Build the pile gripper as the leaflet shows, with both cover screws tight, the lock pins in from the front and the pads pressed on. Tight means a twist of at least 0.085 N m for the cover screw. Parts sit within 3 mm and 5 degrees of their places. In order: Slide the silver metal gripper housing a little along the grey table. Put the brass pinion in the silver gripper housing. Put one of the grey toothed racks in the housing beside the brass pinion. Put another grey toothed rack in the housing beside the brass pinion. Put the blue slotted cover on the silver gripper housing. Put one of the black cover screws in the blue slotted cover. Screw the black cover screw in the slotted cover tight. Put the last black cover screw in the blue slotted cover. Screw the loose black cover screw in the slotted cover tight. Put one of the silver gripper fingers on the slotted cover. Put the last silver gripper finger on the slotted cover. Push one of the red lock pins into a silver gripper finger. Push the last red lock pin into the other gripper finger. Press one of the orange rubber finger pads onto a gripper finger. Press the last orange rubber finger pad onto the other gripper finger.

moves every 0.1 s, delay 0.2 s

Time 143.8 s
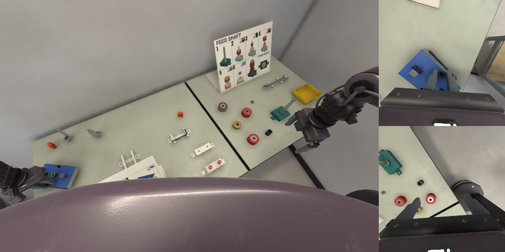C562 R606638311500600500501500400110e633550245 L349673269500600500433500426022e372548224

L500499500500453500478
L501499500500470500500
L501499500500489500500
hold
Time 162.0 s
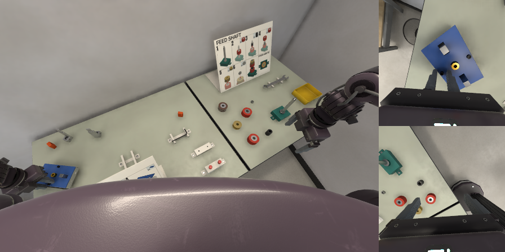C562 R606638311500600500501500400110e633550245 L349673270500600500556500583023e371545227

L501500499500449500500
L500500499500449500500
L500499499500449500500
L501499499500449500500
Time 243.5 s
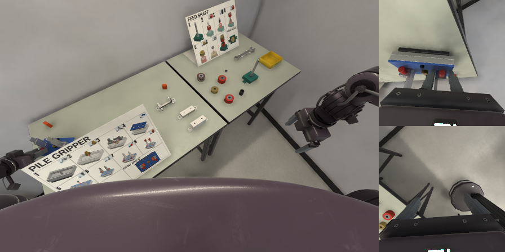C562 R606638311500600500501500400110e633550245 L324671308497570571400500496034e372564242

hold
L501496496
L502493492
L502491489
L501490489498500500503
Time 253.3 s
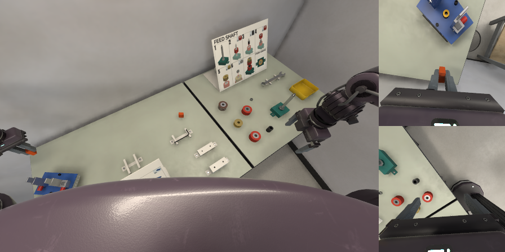C562 R606638311500600500501500400110e633550245 L335649295500600501414500449014e371549233

L524488456500527499500
L519496463500522499500
L512503476500515499500
L506506487500509499500
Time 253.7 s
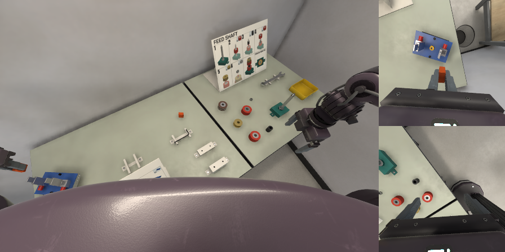C562 R606638311500600500501500400110e633550246 L346642274499600500400499495014e375540214

L502504494
hold
hold
hold
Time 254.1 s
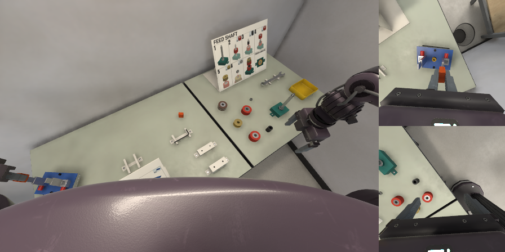C562 R606638311500600500501500400110e633550246 L347644271500600500400500503014e376538212

L500502499500501501500
L499505499
L499504499501501500500
L500502499
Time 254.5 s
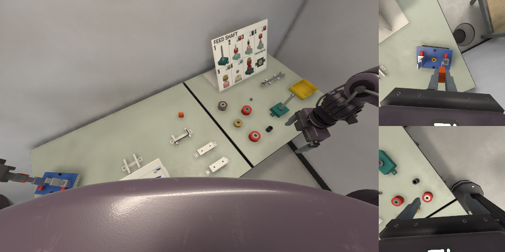C562 R606638311500600500501500400110e633550246 L347645271500600500400500503014e375539213

L500502499
L500503499
L500503499
L500503499
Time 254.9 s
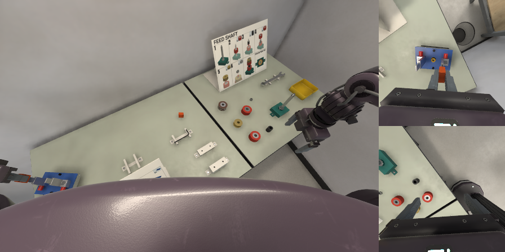C562 R606638311500600500501500400110e633550246 L347646271500600501400500504014e375539213

hold
hold
hold
L500503498
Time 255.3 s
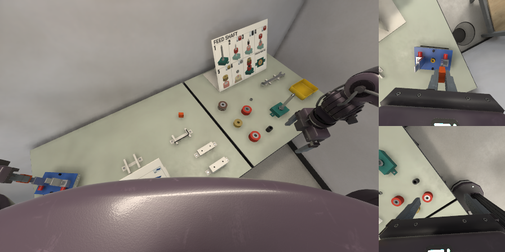C562 R606638311500600500501500400110e633550246 L347648271500600501400500504014e375539213

L500508498
L501509499
L502507499
L502506499
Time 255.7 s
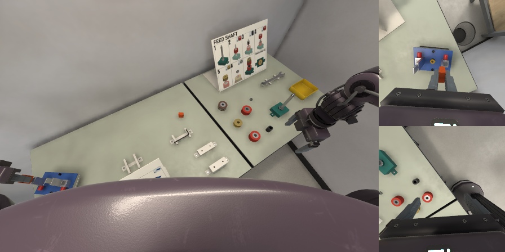C562 R606638311500600500501500400110e633550246 L346650270500600501400500504014e375539214

L501506499
L500505499
L500504499500501500500
hold
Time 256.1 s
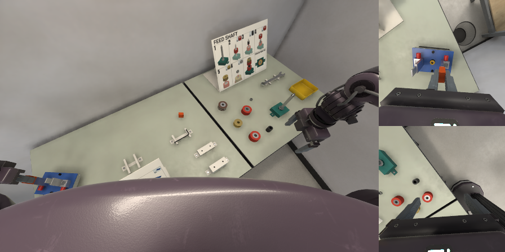C562 R606638311500600500501500400110e633550246 L346653271500600501400500504014e374540216

L500504499
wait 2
L500502499
L500501499501500500519
hold
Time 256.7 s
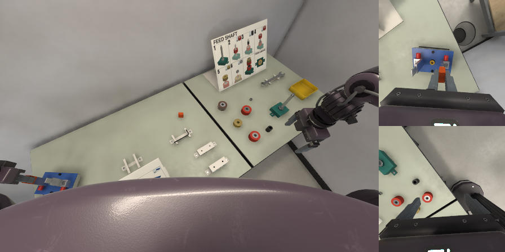C562 R606638311500600500501500400110e633550246 L346653271500600501400500505014e374540216

hold
hold
L500500499500500500500
L500499499
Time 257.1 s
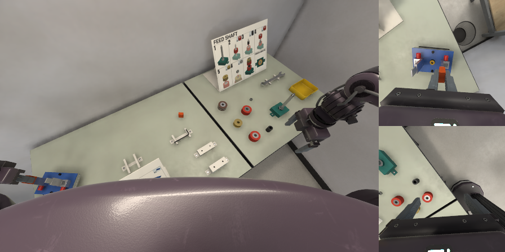C562 R606638311500600500501500400110e633550246 L347653271500600501400500504028e374540215

L501499499
hold
hold
hold
L501495499
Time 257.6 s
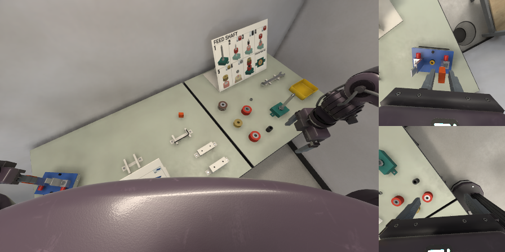C562 R606638311500600500501500400110e633550246 L347653270500600501400500504033e374540215

L501491500
L501486500
L503483500500501500503
L512483506500504500500
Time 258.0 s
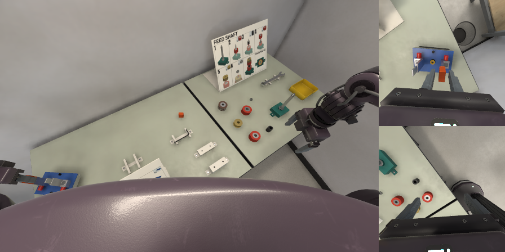C562 R606638311500600500501500400110e633550246 L347650271500600501400500504033e375539214

L523486514500508500500
L536491523500512500500
L545496529500515500500
L549500532500515500500e493515518
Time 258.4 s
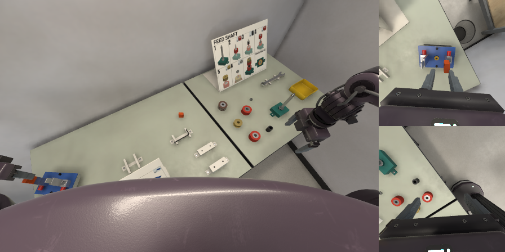C562 R606638311500600500501500400110e633550246 L354644275500600501401500513037e375538214

L550502533500515500500e492517524
L549503533500516500500
L548505530500516500500
L549505530500515500500
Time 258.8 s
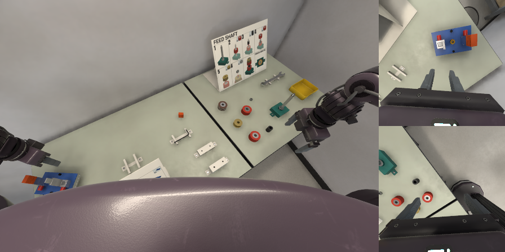C562 R606638311500600500501500400110e633550246 L375644290500600501407499536036e372545224

L550505531500515500500
L550507531500515500500
L550509531500515500500
L550510531500516500500
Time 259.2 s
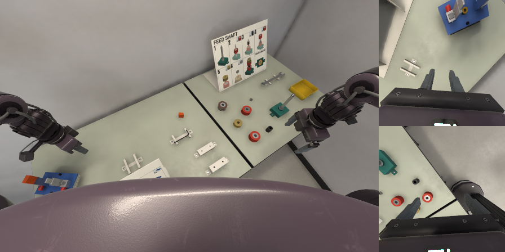C562 R606638311500600500501500400110e633550245 L396647304500600501418499557036e371553242

L550510532500516500500
L550508530500515500500
L550507528500515500500e524508552
L549508528500515500500e528497553
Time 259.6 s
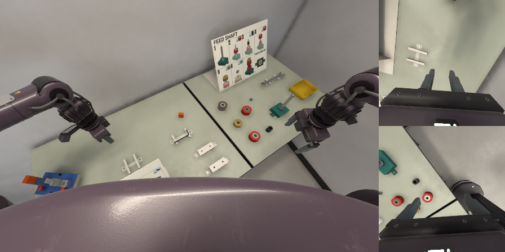C562 R606638311500600500501500400110e633550245 L418652318500600500433500575036e377564264

L548509530501515500500e533499550
L549510531501516500500e539504547
L548509532500516500500
L548509533500515500500
